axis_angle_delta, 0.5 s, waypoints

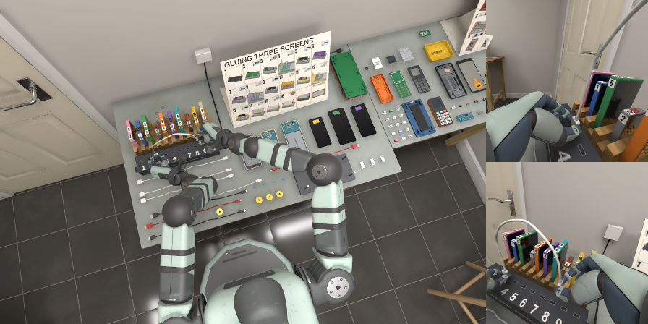R 625 37 157, 0 64 -77, 100 0 0, 2, tips 13 30 104, 13 50 105, 6 37 55, -8 35 49. L 626 207 84, 86 5 -51, 3 -100 -5, 5, tips 14 -27 104, 13 -51 106, 6 -38 53, -8 -36 47. Base. Camera 219 14 1253, 25 -9 -96, -28 -96 2

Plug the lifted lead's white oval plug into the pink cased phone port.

right position: 0.0 0.0 0.0; gripper: 0.0; thumb: 0.0 0.5 -0.1; index: 0.0 -0.6 -0.2; middle: 0.0 0.0 0.0; ring: 0.0 0.0 0.0
left position: 0.1 0.1 -0.3; gripper: 0.0; thumb: -0.1 -1.0 -0.3; index: 0.2 1.0 -0.3; middle: 0.0 0.0 0.0; ring: 0.0 0.0 0.0
base: 0.0 0.0 0.0
